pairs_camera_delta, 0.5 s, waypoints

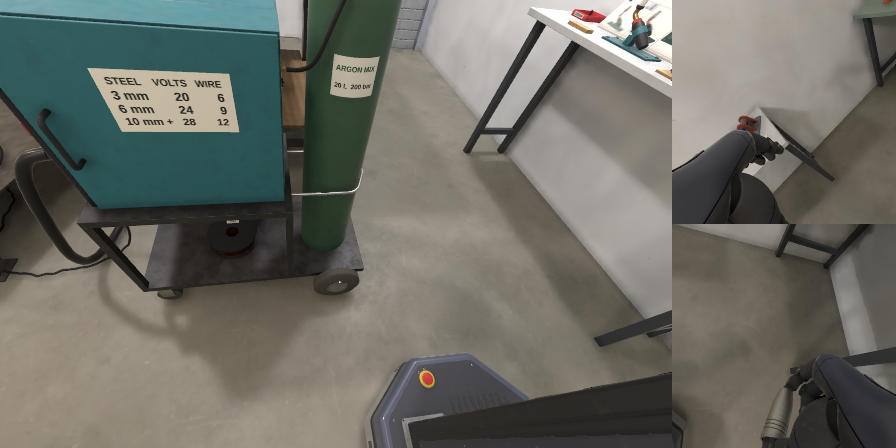R 709 680 192, -44 39 81, 75 66 9, 29, tips 15 17 124, 16 78 125, 6 45 63, -10 43 56, -22 42 50. L 901 -149 203, -12 62 78, -99 -11 -6, 96, tips 15 12 123, 21 -106 124, 4 -106 125, -13 -107 122, -28 -104 102. Base. Camera 1193, 12 -62 -78

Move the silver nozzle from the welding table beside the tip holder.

R: position x=+1 y=-1 z=+0 rotation rx=-0.1 ry=-0.1 rz=+0.0 grip=-15 thumb thumb_x=+0 thumb_y=+9 thumb_z=-1 index index_x=+1 index_y=-10 index_z=-1 ring ring_x=+0 ring_y=+0 ring_z=+0 | L: position x=+1 y=-1 z=+1 rotation rx=-0.2 ry=-0.1 rz=+0.0 | base forward=+76 left=+115 turn_left=+0.1
